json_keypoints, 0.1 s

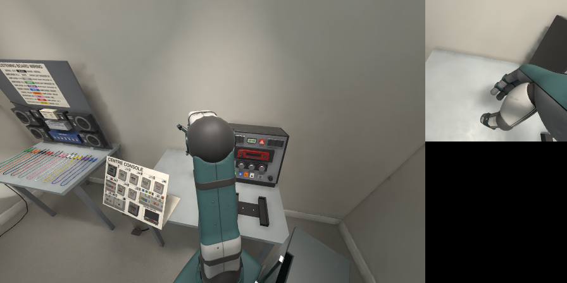R 503 -298 279, 31 37 -88, 16 -93 -33, 40, tips 15 20 124, 21 74 126, 4 74 125. Base. Head -50 36. Camera -2 106 808, 52 -62 -58, -77 -64 0
{"arm": {"points": [466.0, -342.0, 383.8, 498.6, -270.2, 288.5, 507.9, -325.7, 268.6], "thumb": [14.6, 19.5, 124.5], "index": [21.5, 74.3, 125.7], "middle": [4.1, 74.1, 125.4]}, "base": [0.0, 0.0, 0.000], "head": [-0.872, 0.622]}

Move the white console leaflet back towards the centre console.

{"arm": {"points": [464.5, -342.4, 383.4, 497.2, -270.7, 288.2, 506.5, -326.1, 268.3], "thumb": [14.7, 19.4, 124.5], "index": [21.5, 73.5, 125.7], "middle": [4.1, 74.2, 125.5]}, "base": [13.5, 0.2, 0.043], "head": [-0.874, 0.622]}
